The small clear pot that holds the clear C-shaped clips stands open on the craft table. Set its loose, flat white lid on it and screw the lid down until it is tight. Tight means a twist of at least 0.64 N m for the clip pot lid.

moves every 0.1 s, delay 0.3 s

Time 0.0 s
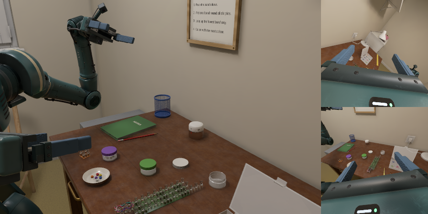C521 R457554355557525579582479447110e375590288 L468522471578509438447458427110e422590521

hold
L501502500
L502505499501499501497
L507514498504496503500
L514526496508493505495
L521541494512490508500
L527553492514488510495
L531560491516488512500
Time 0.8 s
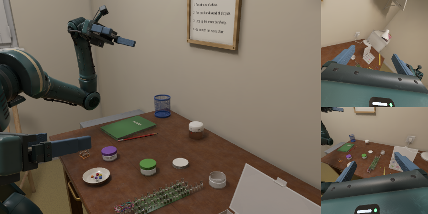C521 R457554355556525579582479447110e375590288 L471527470580514442451459423103e421591521

L532564490516489512495
L532564489515490512500
L531564489514492512494e509492500
L531562490513494511500e515501492
L530560489511496510496e517509485
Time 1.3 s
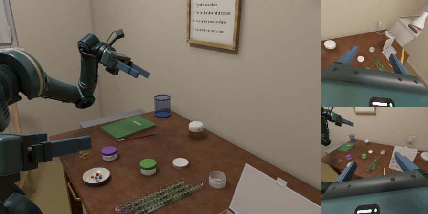C521 R457554355557525579582479447110e375590288 L487558465584544467476477406092e415591525

L529558489510498509500e515514481
L527555489508500508500e512516480
L525552489506502507500
L524548490505504507500
L521540492503504506500
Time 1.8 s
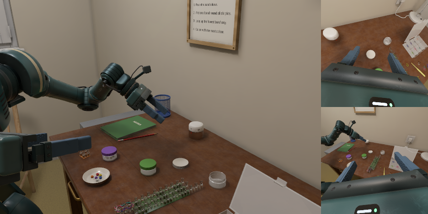C521 R457554355557525578582479447110e375590288 L503591459575565487486495401082e422592520

L516532493501504504500
L511523495500504503500
L508516497500504502500
L505509498500503501500
L502504499
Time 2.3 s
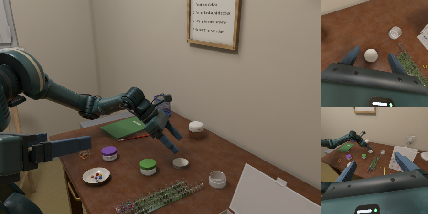C521 R457554355557525578582479447110e375590288 L513614454567573486480500402082e426598512

L501501500
hold
hold
hold
hold
L498504501500500500497
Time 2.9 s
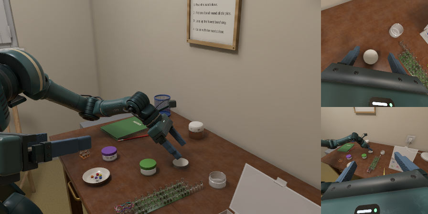C521 R457554355556525579582479447110e375590288 L515618454565574484476500403082e426599511

L497509503500500500490
L498515504
L500519503500500500496
L503521501
L504520500
L504514500
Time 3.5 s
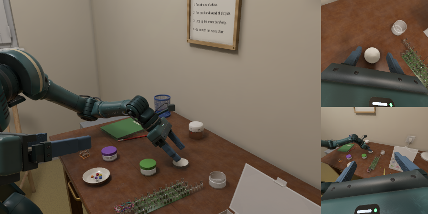C521 R457554355556525579582479447110e375590288 L515623455565574484477500403068e424600512

L503507499
L501503499
hold
hold
L500500500500500500460
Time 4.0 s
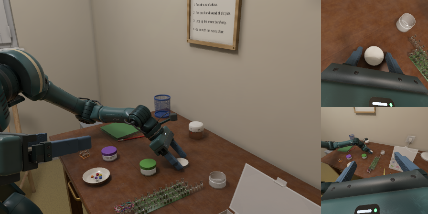C521 R457554355556525579582479447110e375590288 L516630455565574484476500403068e423602510

L500500500500500500460
L500500500500500500460
L500500500500500500460
L500500500500500500490
L500500500500500500490
L500500500500500500490
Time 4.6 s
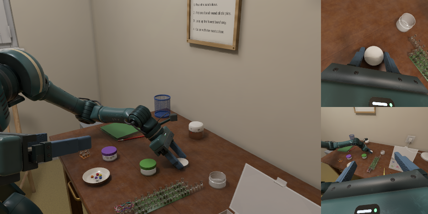C521 R457554355556525579582479447110e375590288 L516630455565574484476500403054e423602510

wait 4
L501493499500498500500
L502484497500495500500
L505473487500491500500
L510468476500487500500
L515472464500485501500e538495459
L518481456500485501500e543482459
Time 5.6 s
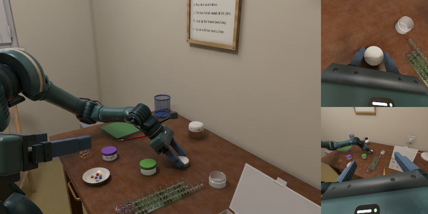C521 R457554355556525579582479447110e375590288 L517627454566574486480500402054e424602509

L519491454500485500500e540476460
L518500456500485499500e533476459
L513507467500486500500e523483464
L508510479500488500500e514489473
L504509490499493500500e506494486
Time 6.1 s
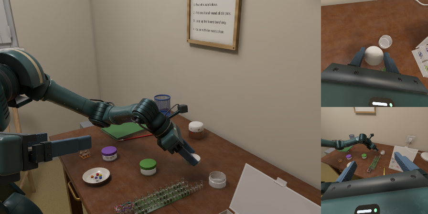C521 R457554355557525578582479447110e375590288 L525615434566575504507500400054e444596488

L502506497500497500500e502497495
L500503500500499500500
hold
hold
hold
